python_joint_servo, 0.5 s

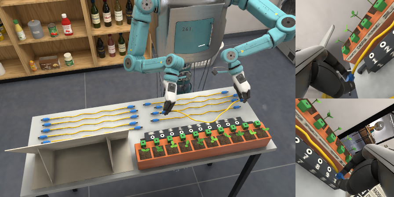R joints 22 18 -29 120 -17 -97 32, 486 -232 115, 11 -30 -95, 97 -19 17, 2, tips 15 36 124, 16 60 125, 7 45 62. L joints 87 27 -109 114 30 -96 99, 483 151 107, 10 29 -95, -98 -14 -15, 3, tips 16 -33 124, 16 -58 125, 7 -45 62. Torso joints 330. Base. Camera 1208 -446 987, -68 12 -72, 19 98 -1
right.servo_j([0.393, 0.319, -0.511, 2.091, -0.304, -1.696, 0.551])
right.gripper.move(0.002)
right.move_thumb(0.015, 0.036, 0.124)
right.move_index(0.016, 0.060, 0.125)
right.move_middle(0.007, 0.045, 0.062)
left.servo_j([1.516, 0.480, -1.906, 1.983, 0.529, -1.676, 1.728])
left.gripper.move(0.003)
left.move_thumb(0.016, -0.033, 0.124)
left.move_index(0.016, -0.058, 0.125)
left.move_middle(0.007, -0.045, 0.062)
torso.move(0.330)
base.move(0.000, 0.000, 0.000)

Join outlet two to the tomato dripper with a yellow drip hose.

right.servo_j([0.362, 0.211, -0.503, 2.129, -0.384, -1.675, 0.786])
right.gripper.move(0.000)
right.move_thumb(0.018, 0.052, 0.119)
right.move_index(0.019, 0.044, 0.119)
left.servo_j([1.501, 0.662, -1.850, 2.120, 0.437, -1.588, 1.927])
left.gripper.move(0.000)
left.move_thumb(0.018, -0.050, 0.118)
left.move_index(0.019, -0.041, 0.119)
left.move_middle(0.006, -0.045, 0.063)
